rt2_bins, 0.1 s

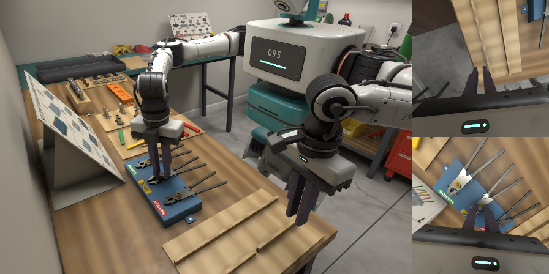R 538 -18 56, 0 0 -100, -62 79 0, 21. L 402 328 113, 0 0 -100, -13 -99 0, 15. Base. Camera 763 508 521, -50 -69 -53, -81 58 1

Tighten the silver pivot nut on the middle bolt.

0 128 128 128 128 128 128 255 128 128 128 128 128 128 225 128 128 128
